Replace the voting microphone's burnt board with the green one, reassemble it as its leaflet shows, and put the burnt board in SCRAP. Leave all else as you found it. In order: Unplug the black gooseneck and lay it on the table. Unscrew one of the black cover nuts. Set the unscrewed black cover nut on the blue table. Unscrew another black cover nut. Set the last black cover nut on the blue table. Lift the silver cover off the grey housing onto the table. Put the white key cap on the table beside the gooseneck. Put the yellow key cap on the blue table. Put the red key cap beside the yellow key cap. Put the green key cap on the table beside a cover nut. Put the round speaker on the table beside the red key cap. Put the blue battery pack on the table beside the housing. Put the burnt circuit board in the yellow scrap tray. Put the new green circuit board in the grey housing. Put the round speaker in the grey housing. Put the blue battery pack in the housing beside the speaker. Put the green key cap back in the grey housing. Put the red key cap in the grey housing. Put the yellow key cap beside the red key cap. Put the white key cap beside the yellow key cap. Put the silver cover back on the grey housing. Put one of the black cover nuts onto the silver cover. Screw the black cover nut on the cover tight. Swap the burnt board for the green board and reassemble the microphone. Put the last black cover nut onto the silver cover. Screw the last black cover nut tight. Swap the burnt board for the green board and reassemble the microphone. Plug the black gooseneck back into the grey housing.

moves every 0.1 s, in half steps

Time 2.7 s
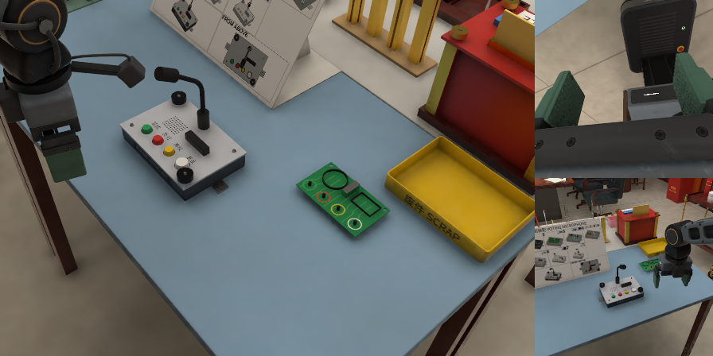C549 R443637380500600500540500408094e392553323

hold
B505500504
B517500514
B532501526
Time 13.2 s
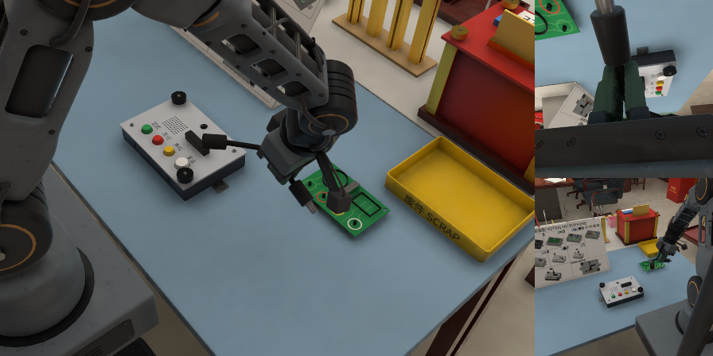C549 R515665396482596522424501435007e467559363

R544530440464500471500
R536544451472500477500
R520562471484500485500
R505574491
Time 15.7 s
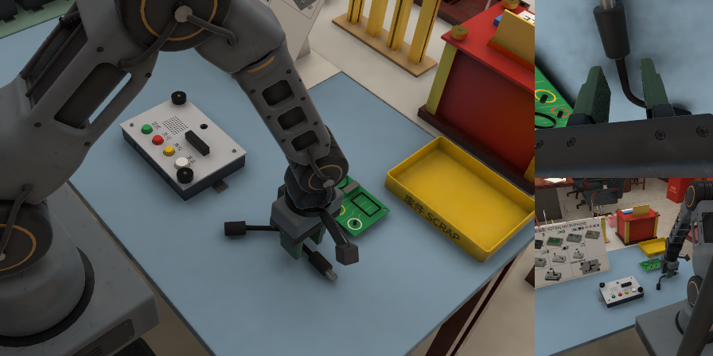C549 R522691386499600502424500435034e482570369

R498434499
R488432508500506500506
R464442523500518500500
R444460534498530499500
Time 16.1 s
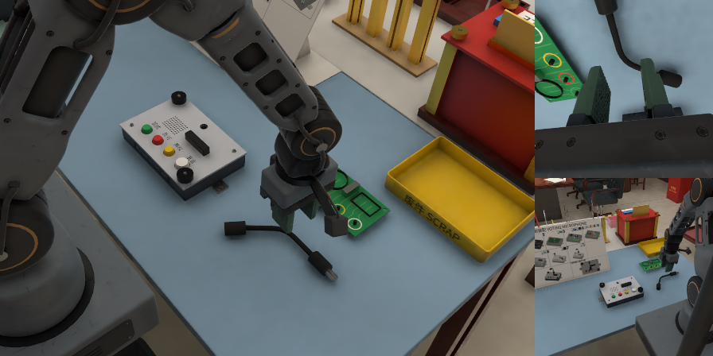C549 R517678389500600502418501442038e472562366

R435474537498536499500
R431484540499536502500
R431490542501536503500
R431492542500538500500
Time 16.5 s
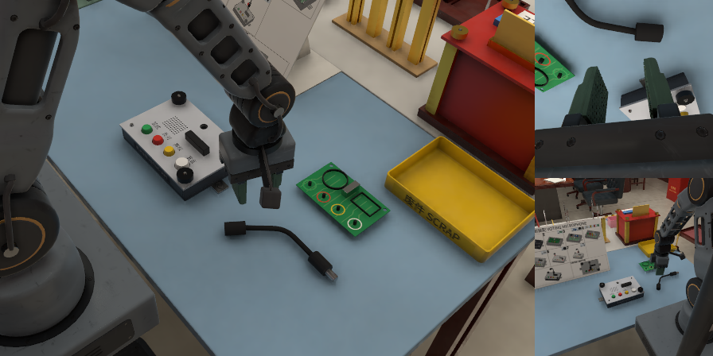C549 R502674398500600501405500467040e461557368

R429494541500538500500
R429496541499536502500
R431498542499536502500
R431502540502536501500
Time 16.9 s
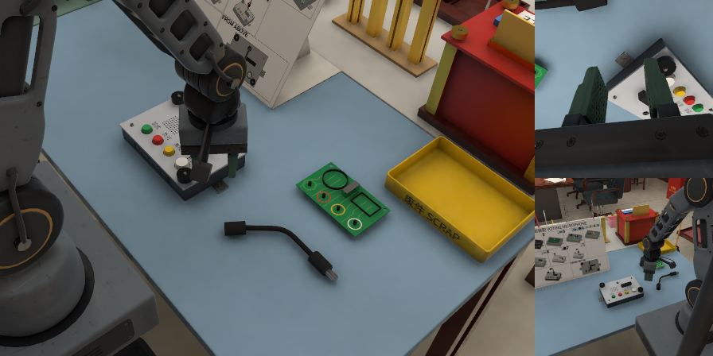C549 R487674407500600500400500495040e453555370

R434508539502536501500
R445514533499530502500
R462522522499520502500
R479520511502512501500
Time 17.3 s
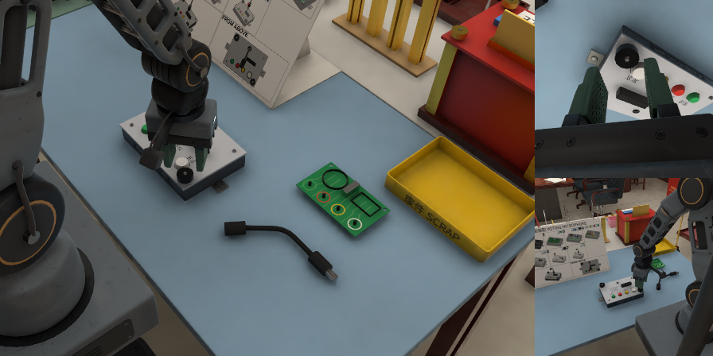C549 R476677412500600500401500515040e450556374

hold
R499502502
hold
hold
